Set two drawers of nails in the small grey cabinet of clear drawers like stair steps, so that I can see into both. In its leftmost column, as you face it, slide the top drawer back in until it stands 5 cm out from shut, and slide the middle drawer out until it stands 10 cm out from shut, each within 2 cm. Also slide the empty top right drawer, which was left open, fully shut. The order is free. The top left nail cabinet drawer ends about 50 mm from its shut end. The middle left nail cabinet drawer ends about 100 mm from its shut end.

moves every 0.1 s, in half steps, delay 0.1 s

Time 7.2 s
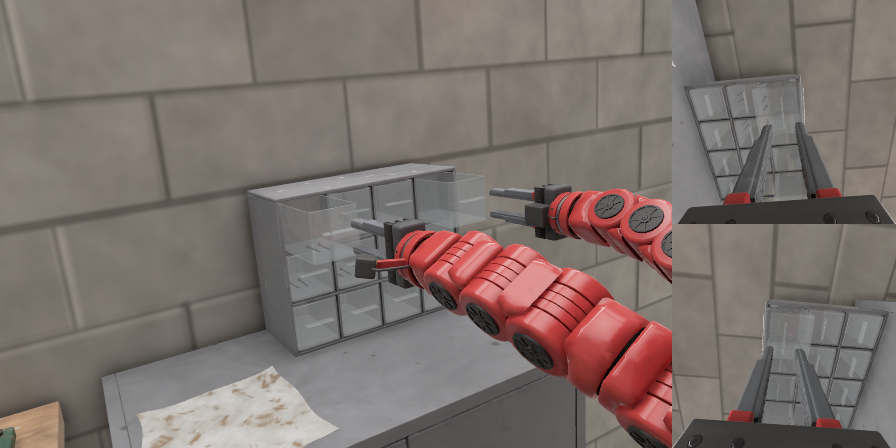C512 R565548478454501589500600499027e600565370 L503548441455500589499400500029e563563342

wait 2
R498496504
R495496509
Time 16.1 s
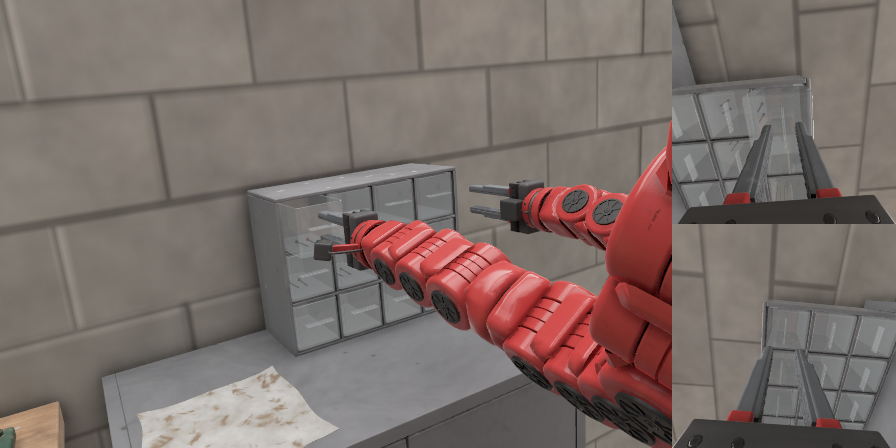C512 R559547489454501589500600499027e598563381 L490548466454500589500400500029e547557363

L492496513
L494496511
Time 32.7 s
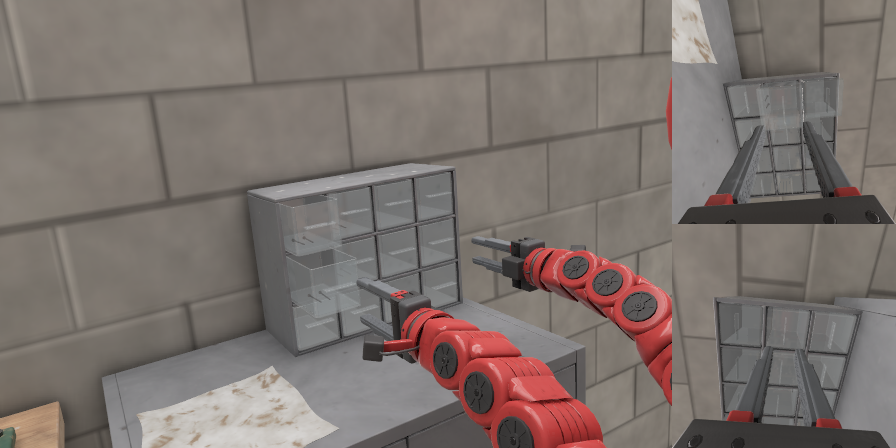C512 R559572489454501589500600499027e597587381 L503573439455500589499400500048e548594335

hold
hold
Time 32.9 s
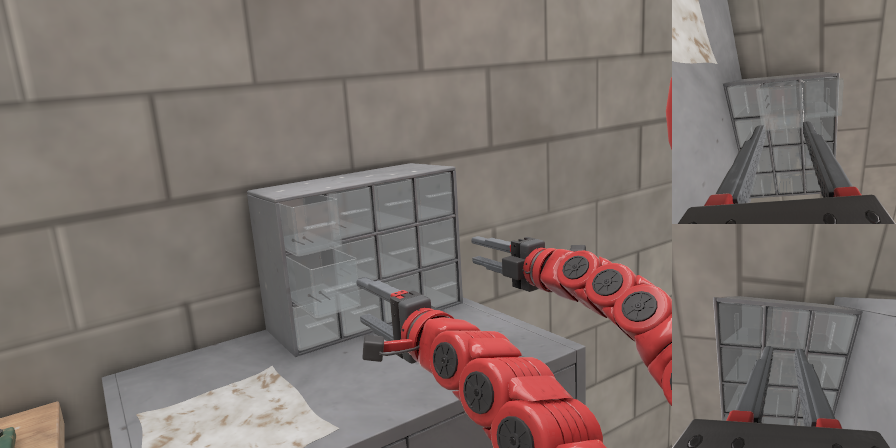C512 R559572489454501589500600499027e597587381 L503573439455500589499400500048e548594335

done
